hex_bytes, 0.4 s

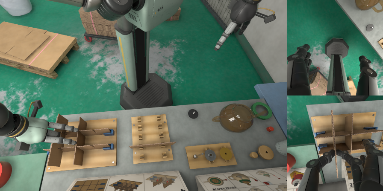R -336 531 119, 9 100 2, 99 -9 8, 0, tips 0 -8 144, 23 79 145, 0 7 146, -23 77 145. L 345 404 500, 0 100 0, -71 0 -70, 126, tips 0 76 145, 23 -74 147, 0 -74 147, -23 -74 147. Base. Camera 673, -1 87 49, 100 1 0

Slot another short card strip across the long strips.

7F57F7886800800800FFF800800800800800800800800800800800800800800800800800800000800800800800800800800800800800800800800800800
